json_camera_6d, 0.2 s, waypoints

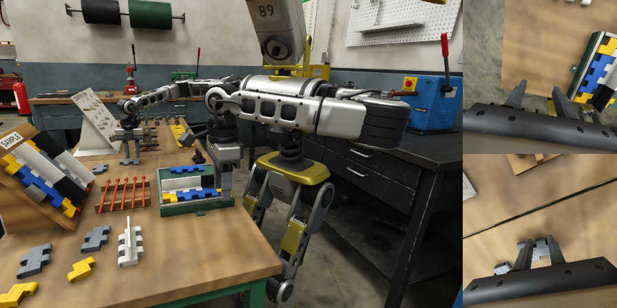R -424 5 1092, -2 94 33, 98 -4 18, 29. L -22 83 596, -2 94 34, -30 -33 89, 52. Base. Camera 412, 2 -94 -34
{"right": {"position": [-0.424, 0.005, 1.092], "rotation": [-0.183, -0.329, 0.926, 0.983, -0.042, 0.179], "gripper": 0.029}, "left": {"position": [-0.022, 0.083, 0.596], "rotation": [-0.952, 0.086, -0.293, -0.305, -0.326, 0.895], "gripper": 0.052}, "base": [0.000, 0.000, 0.000]}

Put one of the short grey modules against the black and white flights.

{"right": {"position": [-0.424, 0.010, 1.094], "rotation": [-0.183, -0.330, 0.926, 0.983, -0.042, 0.179], "gripper": 0.029}, "left": {"position": [-0.022, 0.083, 0.596], "rotation": [-0.952, 0.086, -0.293, -0.305, -0.326, 0.895], "gripper": 0.052}, "base": [0.000, 0.000, 0.000]}
